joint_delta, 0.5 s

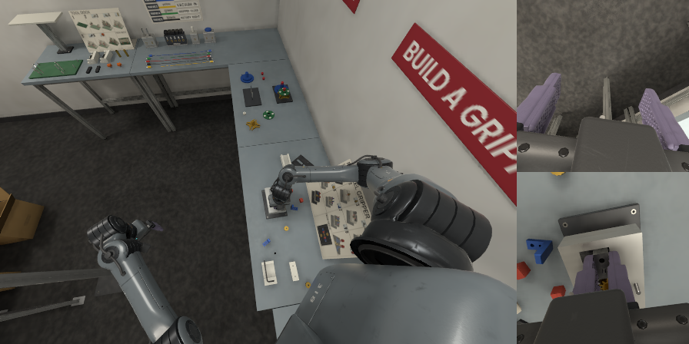R joints 0 48 -36 101 -64 -47 -34, 283 -303 952, 0 0 -100, 67 74 0, 16. L joints 29 -4 -6 70 -4 -99 10, 587 173 1096, 0 0 -100, 0 -100 0, 94. Torso joints 718. Base. Camera 200 -49 1831, 29 -35 -89, -77 -64 0

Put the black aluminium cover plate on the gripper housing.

R503508508521469501530511 L500500500499500500500500 B500500500
